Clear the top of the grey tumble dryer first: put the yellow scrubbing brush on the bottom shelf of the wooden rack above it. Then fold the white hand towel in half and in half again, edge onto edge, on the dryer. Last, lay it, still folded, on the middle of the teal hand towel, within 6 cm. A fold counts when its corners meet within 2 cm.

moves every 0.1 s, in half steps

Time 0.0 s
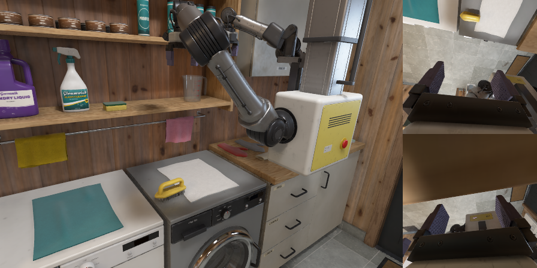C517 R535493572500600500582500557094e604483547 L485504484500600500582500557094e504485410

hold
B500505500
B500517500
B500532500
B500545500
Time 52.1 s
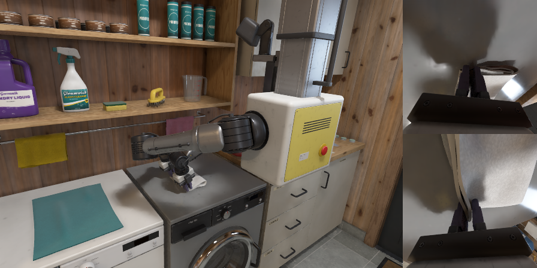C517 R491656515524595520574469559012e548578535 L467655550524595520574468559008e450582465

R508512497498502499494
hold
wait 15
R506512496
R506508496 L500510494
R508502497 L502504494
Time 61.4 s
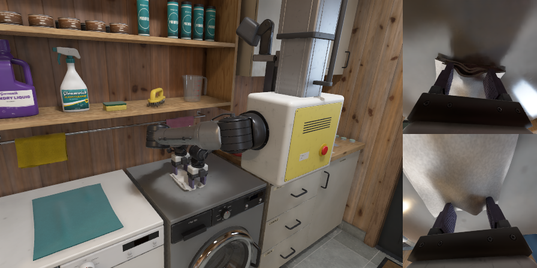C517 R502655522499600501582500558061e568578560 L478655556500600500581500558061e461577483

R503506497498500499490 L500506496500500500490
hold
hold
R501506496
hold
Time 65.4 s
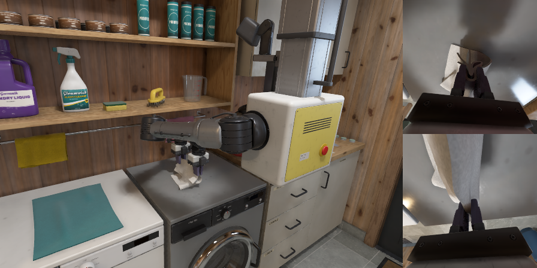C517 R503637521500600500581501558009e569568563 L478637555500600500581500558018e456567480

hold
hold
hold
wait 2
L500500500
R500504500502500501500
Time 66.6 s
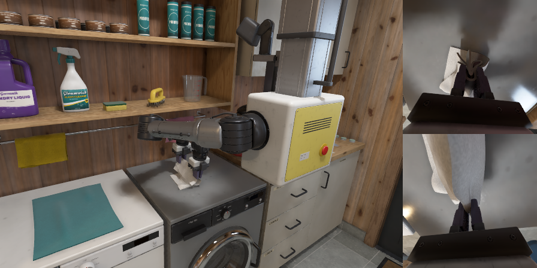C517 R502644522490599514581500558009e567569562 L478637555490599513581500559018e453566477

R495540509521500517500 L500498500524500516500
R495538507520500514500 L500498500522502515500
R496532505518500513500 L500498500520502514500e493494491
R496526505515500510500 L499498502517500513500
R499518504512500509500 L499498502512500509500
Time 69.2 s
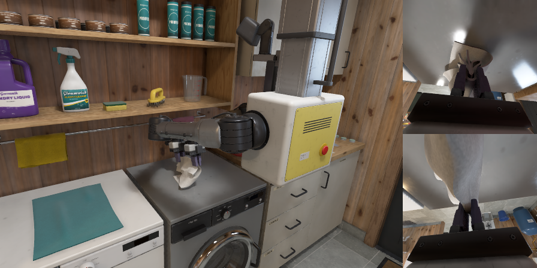C517 R501626523516596477582500558009e568566563 L478636555518595476581499558018e463569487

R498466499483498489500 L501504498486500492500
R498474499488500491500 L501502498489500496500
R500486500493500495500 L501502498494500498500
hold
hold
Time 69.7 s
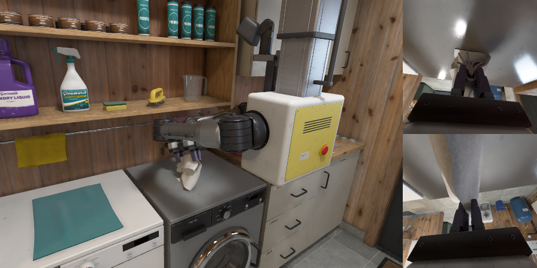C517 R501620523523592468581501559009e568565563 L479637554523592469581500558018e466571490

hold
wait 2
R501486498501502498500 L501486498
R501474496 L501474496
R501470496 L501470498
R503476497 L503476499
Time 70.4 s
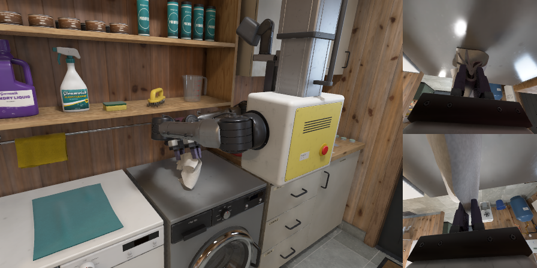C517 R501616523523592468582500558009e568563563 L479632554523592469581500558018e464569489

R503486499 L503486499498500499500
hold
hold
hold
hold
B500505502
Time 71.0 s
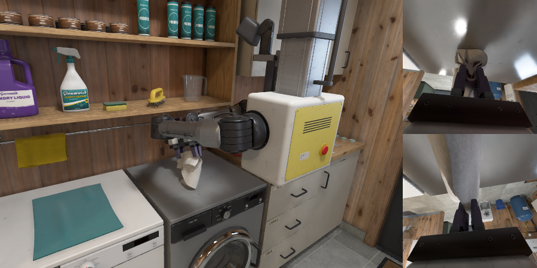C517 R501614522523592468582500558009e568562563 L479631554523592468581500558018e464568489

B500513506
B500524512
B501534517
B501543521
B501550524
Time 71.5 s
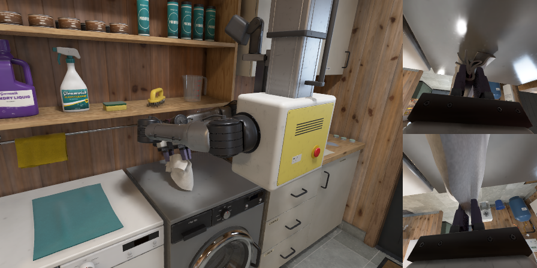C517 R486614510525592469579500562009e550562554 L462631540525592469578500562018e450568475

L500500496 B502556527
B504561530
R499498497500498500500 B506564531
R498498499 B507565532
B509565533
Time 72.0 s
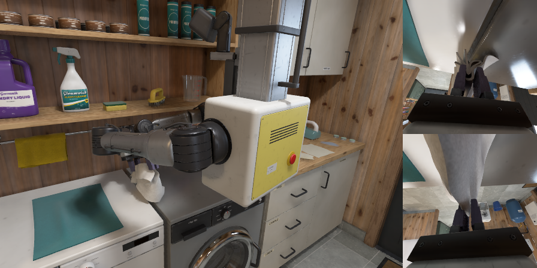C517 R451614480528592472571500571009e510562532 L423630508528592472571500571018e419568441

B511563532
B511560530
B511555528
B511548525
B511541521
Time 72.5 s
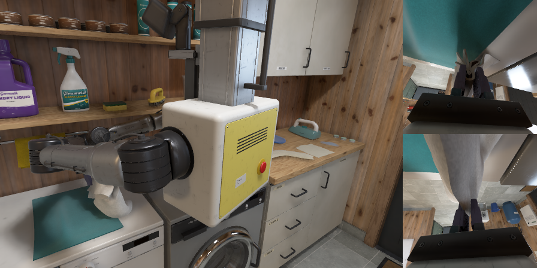C517 R418614451531592475562500578009e471562509 L388631474531592476562500578018e391568409

B510533517
B507524513
B504515509
hold
hold
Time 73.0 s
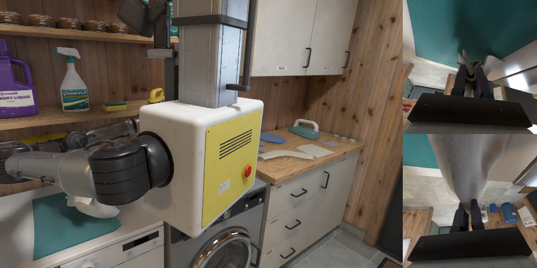C517 R406614439532592477559500581009e456562499 L375631462532592477559500581018e381568396

hold
hold
L497500497499498502500
hold
hold
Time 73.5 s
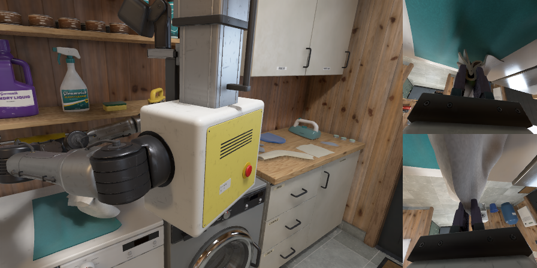C517 R407614440532592477559500581009e457562500 L375631462531592477559500581018e381568397

hold
hold
hold
R490500498498502506500 L491494501498502506500
R479498494495506513500 L481490499495506513500
R465496491495510519500 L470484499493510519500
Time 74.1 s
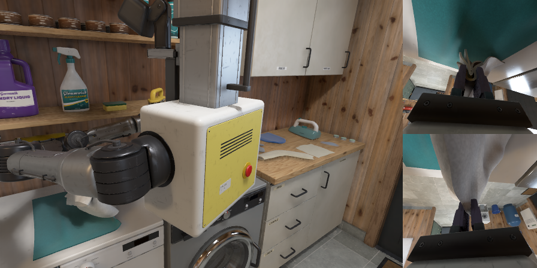C517 R404614439528593475561504579009e457562500 L373630462527593475560504580018e381567397

R456496487493512525500 L462480499491512524500
R450496485489514528500 L458476499491514529500
R447496487489516530500 L455474500491516531500
R447494487491516531500 L453474499489516530500
R447494487491516531500 L455474500489516528500
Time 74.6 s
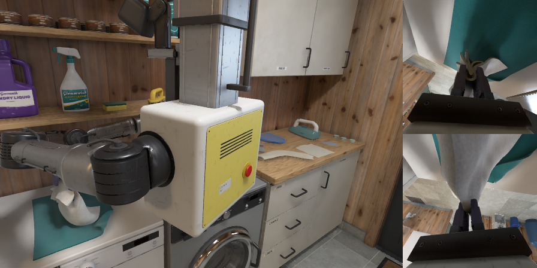C517 R391613435500594465567526570009e457564500 L362623462499593464566527570018e383560402

R447494487490516533500 L457472501491516529500
R447494487490516533500 L455472500491516531500
R447494487489516530500 L455474500491514531500
R447494488489516530500 L455474500491514529500
R449492489491516531500 L457472501489516528500e507478509
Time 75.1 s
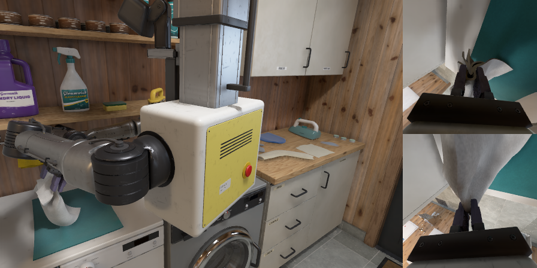C517 R377611432469586458565551556009e457567499 L349616462468585459565551557018e384554405

R451492488491516531500 L457472501489516528500e507478511
R457494488490512526500 L463476501493512525500e505480508
R465496491492510521500 L471480502495510519500
R474496495494508515500 L480486501494508515500
R482498497496506511500 L485490501496506511500
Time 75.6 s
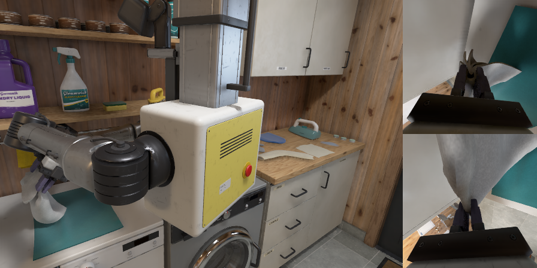C517 R366610429448574457558568545009e456570497 L340610462447573457558568545018e385550407

R492498499
R498498499499502502500
R500500500 L500500500
hold
hold
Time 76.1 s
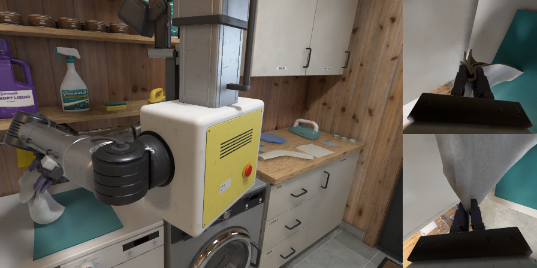C517 R365610429445572458557569544009e456571496 L339609462445572458557570544018e386549407

hold
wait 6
R498494499496500505500 L498494499497500503500
R499488497492500510500 L498488499495500509500
R499484497491502514500 L499482497491500514500
R499480497487502517500 L499480497487500517500
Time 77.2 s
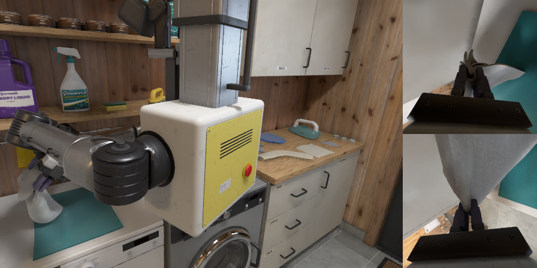C517 R365607428441567455553574541009e458572498 L339607461441567455553574541018e386548408

R497480497487500517500 L499480497488500515500
R499482497491500514500 L499482497491500514500
R499486497492500510500 L499486497494500511500
R499492497493500506500 L498492499495500507500
L500496500497500503500
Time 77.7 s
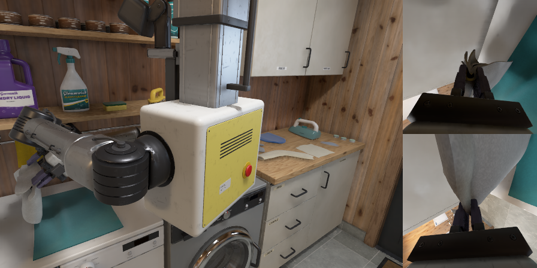C517 R364603428434556450545583534009e460575500 L339603461434556450545583535018e388547410

R500498500499500502500
hold
hold
hold
hold
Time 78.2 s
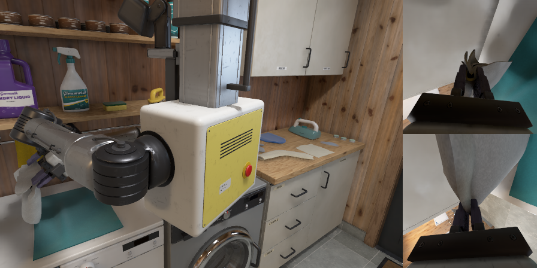C517 R364603428434556450544583534009e460575501 L339603461434556449544583534018e388547410

hold
hold
hold
hold
hold
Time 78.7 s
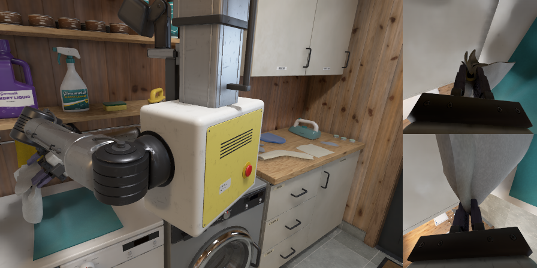C517 R364603428434556450544583534009e460575501 L339603461434556449544583534018e388547410

hold
hold
hold
hold
hold
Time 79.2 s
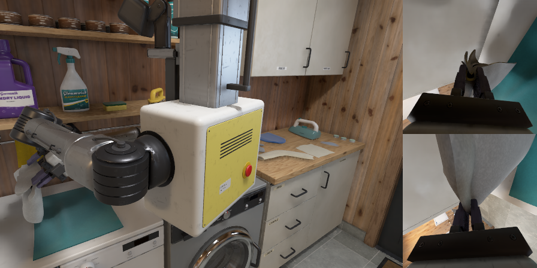C517 R364603428434556450544583534009e460575500 L339603461434556449544583534018e388547410

hold
hold
hold
hold
hold
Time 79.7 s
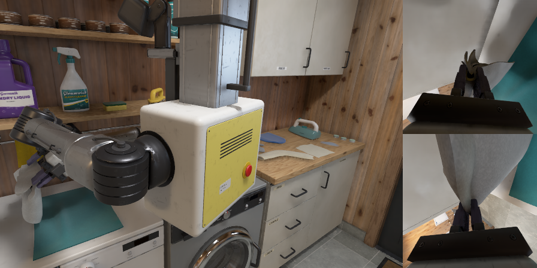C517 R364603428434556450544583534009e460575500 L339603461434556449544583534018e388547410

hold
hold
hold
R513510511505500493500 L513508511505500493500
R528520521509500486500 L530520522509500486500
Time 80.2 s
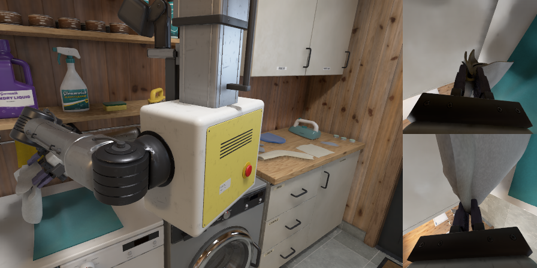C517 R365604428435558451546581535009e460574501 L340604461436558450546581535018e388548411

R542530531513500482500 L544530531513500482500
R550536536515500478500 L550538536517500477500
R552540537517500477500 L550542536517500477500
R552544537518500475500 L550542536517500477500e508518512
R550546536516500474500 L549544535517500477500e509518510
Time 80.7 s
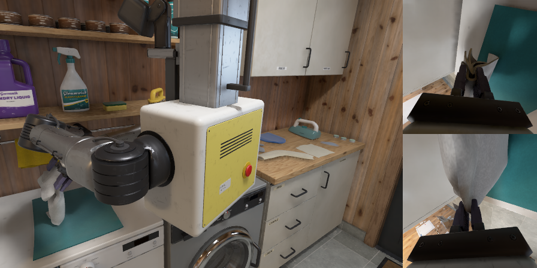C517 R378614438448576461560565546009e465571508 L353614471449576460561564547018e390553413

R549546534516500476500 L549546535517500479500
R546548532517500477500 L547550533517500479500
R544552531517500477500 L546552532517500477500
R542554531517500477500 L540554530517500477500
R541554528517500479500e498498499 L538554529517500479500
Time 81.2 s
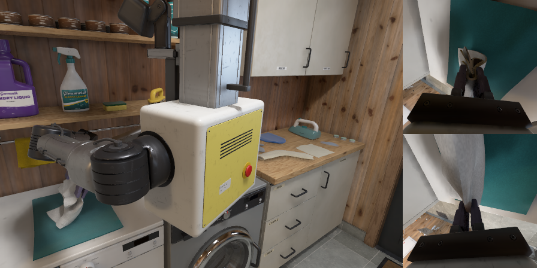C517 R391628447466590474572543555008e468571512 L365628481467591474572542556018e392561415

R536552524514500480500e495498496 L536552524514500480500
R529548519513500482500e496504494 L529548519513500483500
R521538512510500485500 L518536513511500487500
R512524507508500490500 L512524509507500492500
R507510505 L505512504504500495500
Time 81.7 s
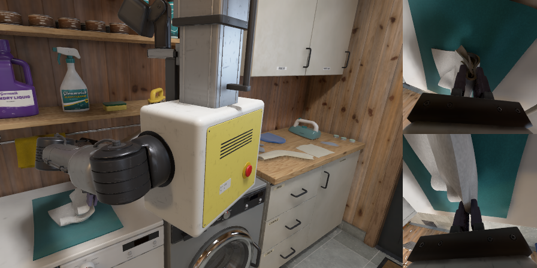C517 R398639452480597484577526559008e467572511 L372639485480597485576525559017e394569416

hold
R500500500501500498500
hold
hold
R494508493495496507500 L490506492495498509500
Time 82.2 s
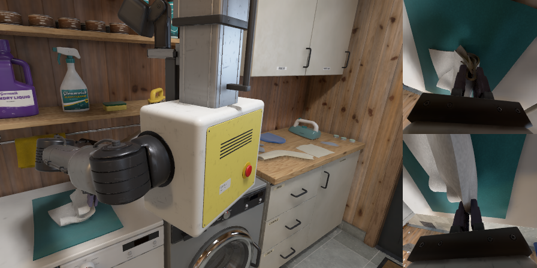C517 R398640452480597485577525559008e467572510 L372640486481597485577524559017e394570416

R488516487488494515500 L481514482488494515500
R486522482484492520500 L476522474484492520500
R482524478483490523500 L471526470481490523500
R479526477487490517500 L468528466485488516500
R479528477493488508500 L464528465495488507500
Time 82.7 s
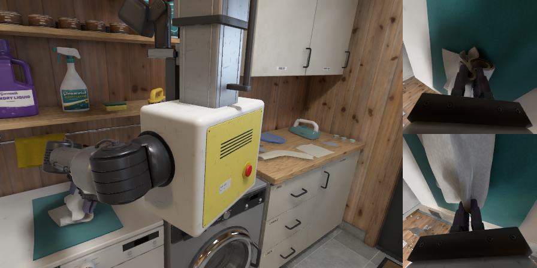C517 R394645448468591472568542560008e469580510 L366645480469590471568543560018e398574418

R476528472497486503500 L461528462499488502500e490512486
R479528475503486499500 L465528463503488499500e486510482
R490522488512492490500 L480522480512492490500e476506472
R500514496520496480500 L495516492520496480500
R503510497524498475500 L499514497524500477500
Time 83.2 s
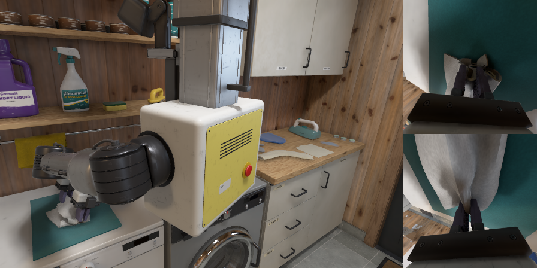C517 R389651444476594475564535569008e463581501 L359650472477594475564534569018e393575412

R505512498524500475500 L503514499526500478500
R508512501525500473500 L506514500526500476500
R510510502525500473500 L507514503526500476500
R510510502521500478500 L507514503520500480500
R510510502515500484500 L509512504516500487500
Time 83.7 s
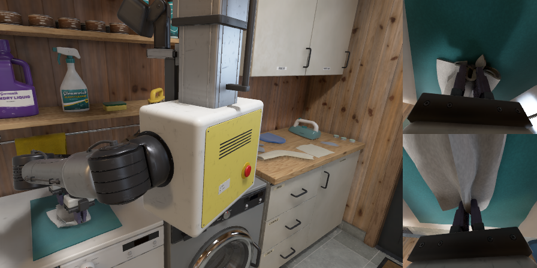C517 R389652443495600496568506573008e454577490 L359652472497600496568505573018e387577402

R509510504508500490500
hold
hold
R510508502502500494510 L507508503503500499510
R510508502502500494508 L507508503503500499509
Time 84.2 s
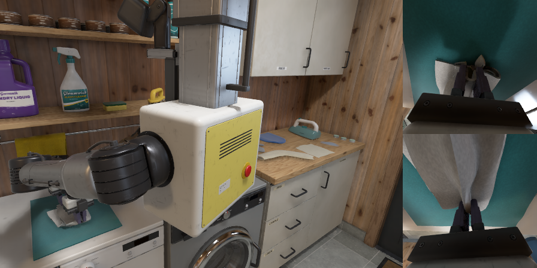C517 R389652444498600499568502573008e453577488 L359652472500600499568501573018e386578400

L506506502
hold
R506506500501500498507 L506506502500500500509
hold
R506506502501500498517 L504506500502500501519
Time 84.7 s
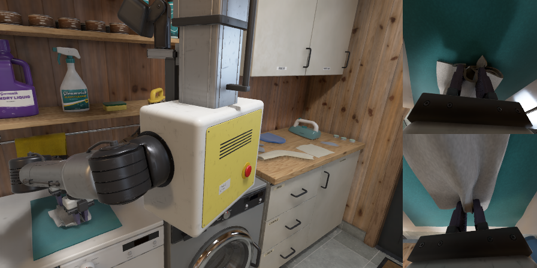C517 R390652444499600500568501573020e453577488 L359652472500600499568500573027e386578400

R506506502 L503506499
R506504502501500498514 L503504499500500500518
L504504501
R505504504501502498509 L504506501500500500510
R504506501 L503506499
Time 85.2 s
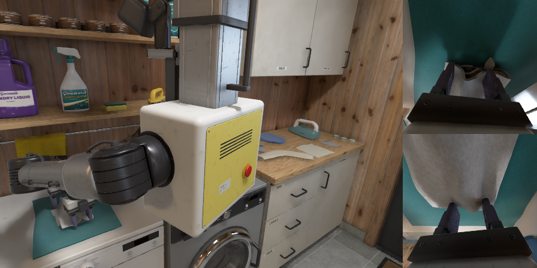C517 R390653444500600500568500573051e453577488 L358652471500600500568500574063e385578400

R504504501500500500509 L503506499500500500510
R504504501 L503506499
R503504503500500500509 L504506501502500501510
L504506501
R502504501 L504506500
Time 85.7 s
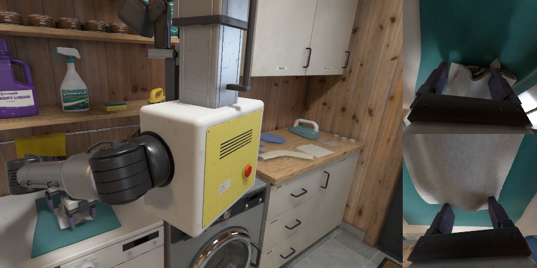C517 R391653444500600500568500573068e453577488 L358652471500600500568500574082e385578399

L504506501
R504504501
hold
R502504501
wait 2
R502488501 L504490501
